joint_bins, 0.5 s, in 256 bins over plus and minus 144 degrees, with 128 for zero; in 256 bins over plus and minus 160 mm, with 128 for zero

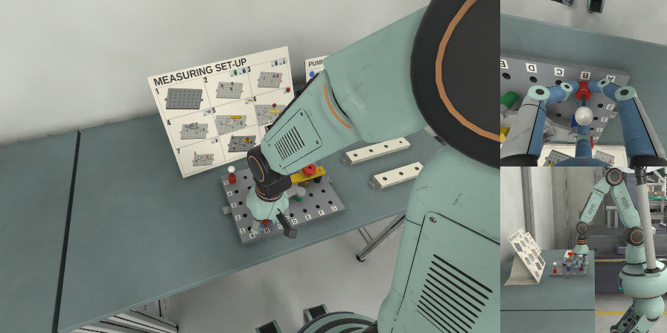R joints -12 6 137 -3 27 -57, 298 67 40, 2 1 -100, 33 94 2, 17, tips 0 -16 146, 14 8 146, -15 8 146. Torso joints 262. Base. Head -18 52. Camera 45 187 624, 59 -19 -79, -31 -95 0

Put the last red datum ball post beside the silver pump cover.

128 128 128 128 128 128 109 128 108 130 145 138 129 110 138 129 128 128 128 128 128 128
